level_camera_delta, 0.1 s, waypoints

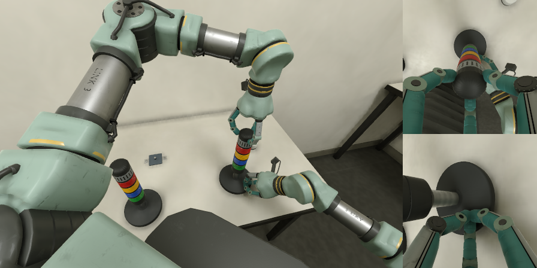R 179 618 337, -46 76 46, 53 65 -54, 0, tips 0 -5 147, 6 3 146, -4 3 146. L 142 375 374, 0 100 0, 79 0 61, 42, tips 0 29 146, 25 -16 146, -26 -14 146. Base. Head 28 45. Camera 1392, 0 71 70, 100 0 0

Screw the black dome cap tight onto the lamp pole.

R500506499499500499550t500532475i464480463m537478459 L500500500500527500485t500483493i480512491m523512489 B500500500 E497500
